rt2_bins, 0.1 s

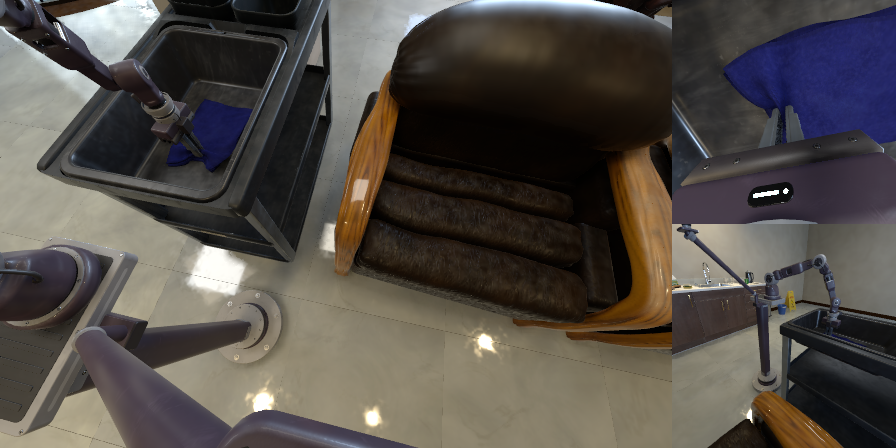R 555 98 757, 0 0 -100, 100 -5 0, 9. Camera 165 -449 1360, 35 7 -93, 21 -98 0

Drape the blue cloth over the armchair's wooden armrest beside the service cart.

0 129 128 144 128 128 128 244
